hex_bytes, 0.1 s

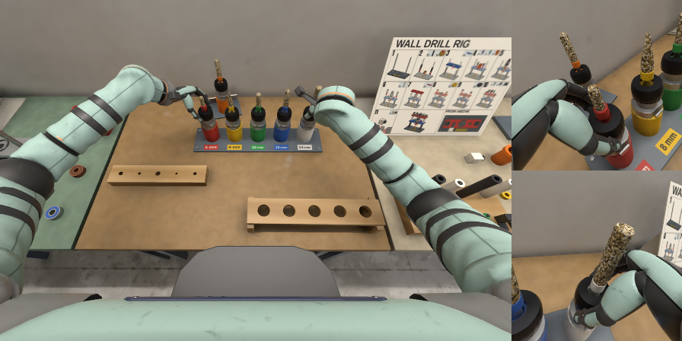R 172 471 468, -33 88 33, 70 -1 71, 45, tips 11 8 105, 20 65 106, 5 66 105. L -161 470 470, 44 89 -13, -27 -1 -96, 44, tips 13 -9 105, 20 -65 106, 5 -66 106. Base. Head 0 56. Camera 1395, 0 87 48, 100 0 0

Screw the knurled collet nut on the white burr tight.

8008008009267FD5E055480C80780080080080080080080080C8088039227FF5C6513800800800800800800800800800800800800800800
